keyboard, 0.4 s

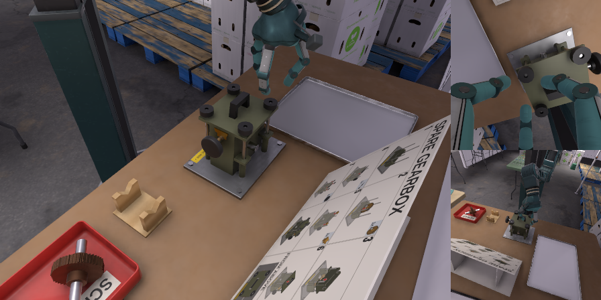R 102 355 568, 0 100 0, -100 0 -6, 50, tips 0 -33 152, 29 17 153, -29 17 152. Base. Camera 571, 1 70 71, 100 -1 0

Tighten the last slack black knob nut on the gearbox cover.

> a24 r43 w2 e11 z23 thumb 0 -14 0 index 12 7 0 middle -12 7 1
